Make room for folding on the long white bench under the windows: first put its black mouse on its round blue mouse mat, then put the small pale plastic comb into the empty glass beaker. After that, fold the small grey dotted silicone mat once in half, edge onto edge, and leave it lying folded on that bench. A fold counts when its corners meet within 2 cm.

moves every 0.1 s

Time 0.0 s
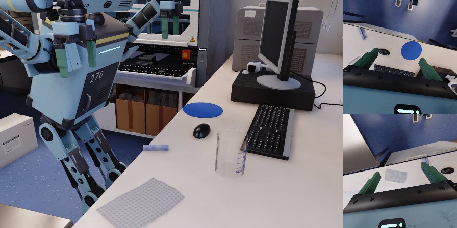C524 R438555439501600500535500594110e362514451 L498545540501600499535500594110e494511615

L500500500500500500478
L504507496499496501500
L509518489497490502500
L515529483495484504500
L519535478494480505500
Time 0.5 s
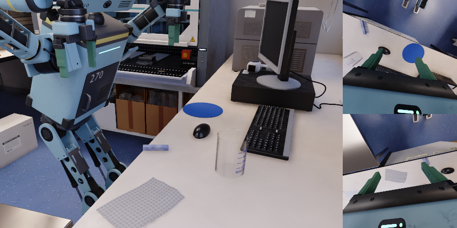C524 R438555439501600500535500594110e362514451 L502552536498600495522505597088e496514614

L521539476494478506500
L521540475494477507500e511521491
L521539476494477507500e509519490
L520539476495478507500
L521540476495478508500
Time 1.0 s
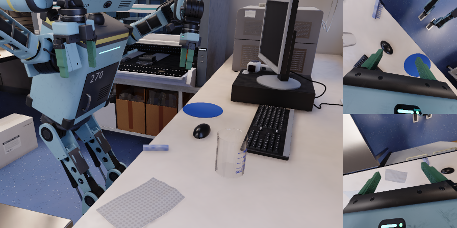C524 R438555439501600500535500594110e362514451 L513573523489598483480515597088e502526608

L521540475495477509500
L522539476495477510500
L521539476496478510500
L521539476497479511500
L520539476497479511500
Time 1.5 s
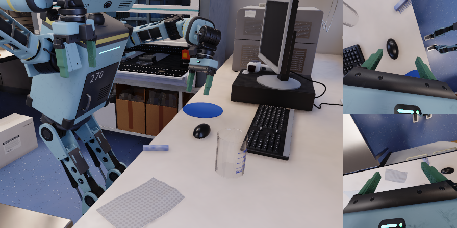C524 R438555439501600500535500594110e362514451 L526596509480593468437512576088e505543598

L519540477497479511500
L517540480497480512500
L512536485498483511500
L506529492498487508500
L502519497499492505500
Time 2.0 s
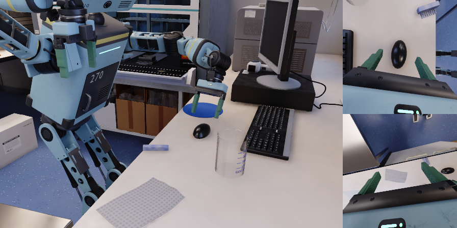C524 R438555439501600500535500594110e363514451 L532614501474587458416501554088e503561589

hold
hold
hold
hold
L497514497500496500500
L494527495500493500500
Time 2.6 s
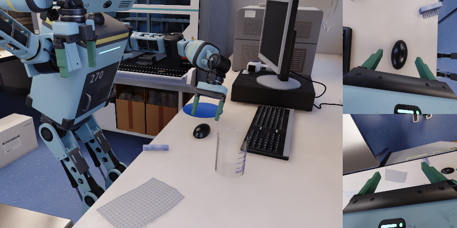C524 R438555439501600500535500594110e362514451 L532618501475587457413500550088e504563589

L494532497500495500500
L498526499
L499523500500499500500
L500516500
L500509500
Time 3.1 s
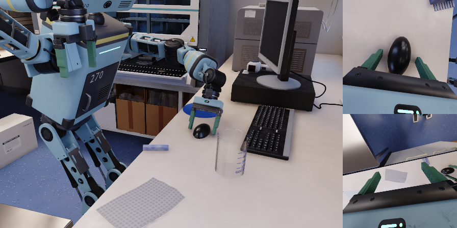C524 R438555439501600500535500594110e363514451 L530631500477587456411500545088e504570589

hold
hold
L500503500500500500460
L500503500500500500460
L501503500501500500460
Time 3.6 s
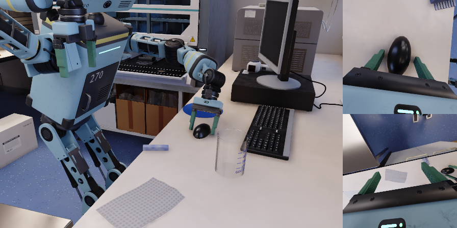C524 R438555439501600500535500594110e362514451 L530631500478586455411501545072e504569590

L501503499501500500460
L499503499500501500490
L499503499500501500490
L499503499500500500490
hold
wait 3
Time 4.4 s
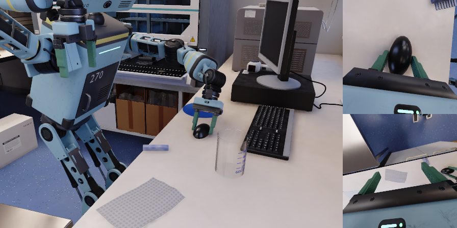C524 R438555439501600500535500594110e362514451 L531631500478587455411501545060e504570590

L500488502e503488503
L501475506
L504467520
L504473536
L507482547
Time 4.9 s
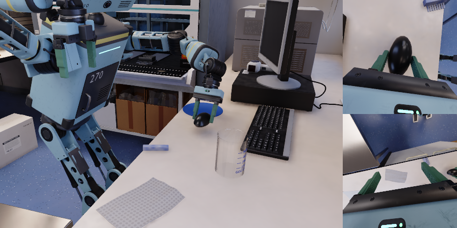C524 R438555439501600500535500594110e362514451 L532620508478587455411501545060e509560601

L507492552
L506497553
L506498553e507490550
L507499554e503490549
L507499554
